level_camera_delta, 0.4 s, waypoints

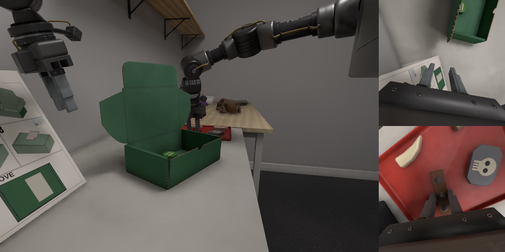R 21 233 922, 7 98 17, 89 2 -46, 29. L -259 56 435, 19 96 19, 79 -3 -62, 36. Base. Camera 1052, 0 22 97, 100 -1 0

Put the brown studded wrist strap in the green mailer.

R499469499500500500494 L500500500 B500500500
